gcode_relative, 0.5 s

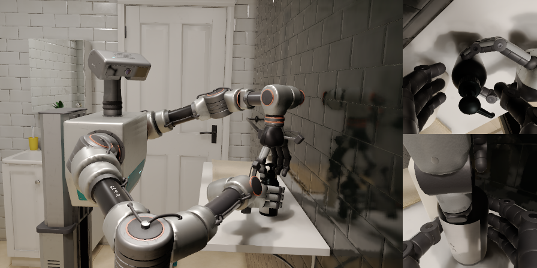R 575 -100 1079, 65 73 -22, 75 -67 0, 51, tips 0 -40 144, 23 28 147, 0 28 146, -23 28 146. L 575 -94 1147, 0 0 -100, -67 -74 0, 66, tips 0 42 145, 23 -40 147, 0 -41 147, -23 -40 147. Base. Camera 381 -1129 1419, -3 99 -15, 100 3 3

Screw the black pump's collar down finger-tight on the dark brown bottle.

T1 G91 G1 X0.0 Y0.0 Z0.0 A0.0 B0.0 C0.0 S36.5
T2 G91 G1 X0.4 Y-0.4 Z-0.7 A0.1 B-0.2 C54.8 S42.0
T2 M100 (thumb) 0.0 -14.0 0.3
T2 M100 (index) 0.0 13.6 0.0
T2 M100 (middle) 0.0 13.7 0.0
T2 M100 (ring) 0.0 13.6 0.0
